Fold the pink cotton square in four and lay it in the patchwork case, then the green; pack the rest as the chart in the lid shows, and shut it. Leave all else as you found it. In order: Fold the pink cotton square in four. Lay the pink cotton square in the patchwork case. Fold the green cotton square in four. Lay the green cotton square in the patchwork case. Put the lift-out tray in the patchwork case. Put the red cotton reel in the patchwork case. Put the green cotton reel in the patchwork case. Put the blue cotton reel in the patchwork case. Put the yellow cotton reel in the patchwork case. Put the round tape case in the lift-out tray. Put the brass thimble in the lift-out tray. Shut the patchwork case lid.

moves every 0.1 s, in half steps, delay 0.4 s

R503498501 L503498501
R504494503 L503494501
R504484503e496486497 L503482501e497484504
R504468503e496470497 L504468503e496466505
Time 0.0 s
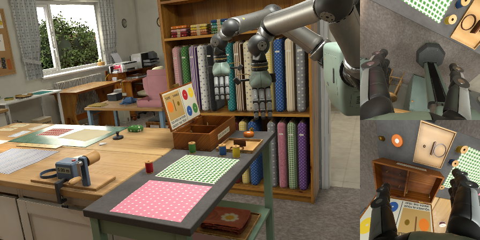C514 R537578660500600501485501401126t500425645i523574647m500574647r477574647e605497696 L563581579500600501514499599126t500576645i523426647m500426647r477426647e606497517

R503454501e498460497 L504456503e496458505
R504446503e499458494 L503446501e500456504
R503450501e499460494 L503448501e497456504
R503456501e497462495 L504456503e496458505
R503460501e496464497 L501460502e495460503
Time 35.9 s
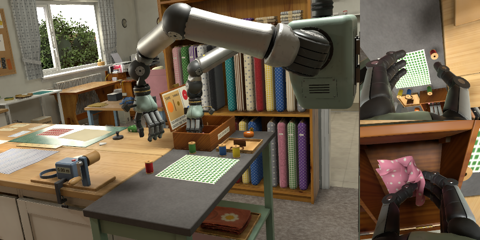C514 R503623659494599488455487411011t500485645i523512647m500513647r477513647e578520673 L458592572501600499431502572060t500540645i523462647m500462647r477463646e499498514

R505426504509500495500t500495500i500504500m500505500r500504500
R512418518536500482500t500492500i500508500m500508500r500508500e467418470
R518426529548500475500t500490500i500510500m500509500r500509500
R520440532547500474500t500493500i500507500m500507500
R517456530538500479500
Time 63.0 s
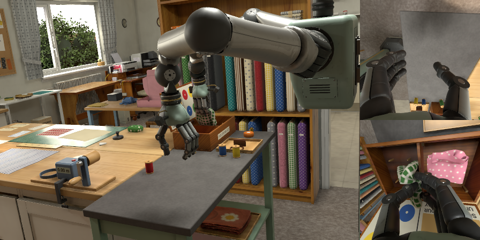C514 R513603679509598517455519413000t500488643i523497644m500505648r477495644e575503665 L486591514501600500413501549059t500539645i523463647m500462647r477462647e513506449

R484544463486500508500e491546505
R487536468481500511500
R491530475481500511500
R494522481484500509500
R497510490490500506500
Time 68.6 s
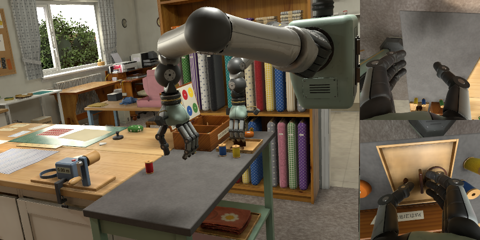C514 R550626643498600495455494411023t500479645i523520647m500519646r477519647e602517687 L486591514501600499413501549059t500539645i523463647m500462647r477462647e513506449

Rt500505500i500495500m500496500r500501500
Rt500505500i500496500m500496500
Rt500505500i500498500m500496500
Rt500499500i500501500m500495500
Rt500506497i500496498m500497498r500495498
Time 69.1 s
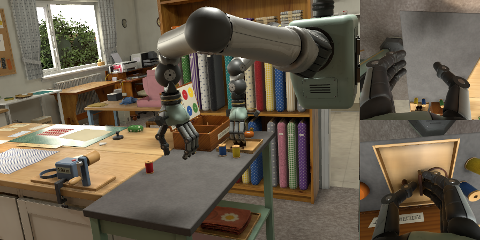C514 R550627643497600495455494411009t500486645i523512646m500513646r477512647e603518687 L486591514501600500413501549059t500539645i523463647m500462647r477462647e513506449

Rt500513494i500492497m500494497r500491497
R503496501t500519490i500489496m500491496r500489496
R503474501i500491497m500491496
R502448499
R501420497i500491496
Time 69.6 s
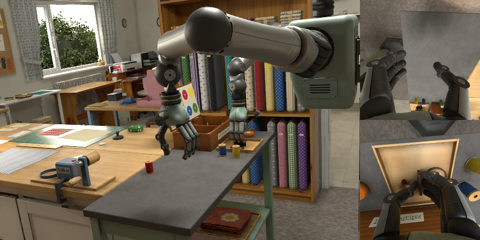C514 R550627644497600495455494411004t500489645i523510646m500510646r477511646e603518687 L486591514501600499413501549059t500539645i523463647m500462647r477462647e513506449

R498400501t500517492m500490496
R477400513
R453416526e489452484
R422454541
R401490553
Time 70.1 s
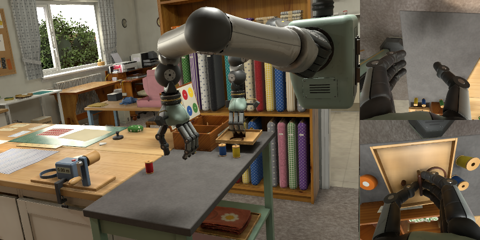C514 R550611644497600495455494411003t500490644i523510646m500510646r477511646e607510687 L486591514501600499413501549059t500539645i523463647m500462647r477462647e513506449

R394508557
R398508555e422504463
R406506553e424502458
R416504547
R439502534
